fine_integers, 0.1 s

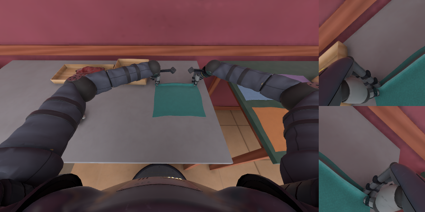R 684 -244 17, 1 0 -100, 100 4 1, 0, tips 16 35 125, 25 49 125, 8 50 127, -10 40 62, -21 40 56. L 680 16 17, 1 0 -100, -100 0 -1, 0, tips 15 -39 126, 24 -51 126, 7 -52 127, -10 -40 60, -21 -40 54. Base. Head 0 54. Camera 122 0 523, 58 0 -81, 0 -100 0
68392,-24426,1697,21759,22585,155,0,1572,3479,12521,2479,4853,12501,756,4974,12659,-990,4013,6192,-2086,3984,5605,68016,1574,1717,-22132,22191,-104,0,1482,-3915,12585,2428,-5053,12583,718,-5183,12671,-991,-3989,6005,-2111,-3968,5405,0,0,0,13,9479

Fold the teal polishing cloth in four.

68057,-24436,2634,21768,22592,158,0,1647,4935,12058,2250,4317,12305,593,4248,12302,-989,4011,5893,-2041,3955,5470,67620,1677,2600,-22142,22182,-71,0,1592,-5460,12103,2254,-4471,12384,606,-4452,12291,-998,-4045,5833,-2086,-3985,5260,19,0,4,8,9480
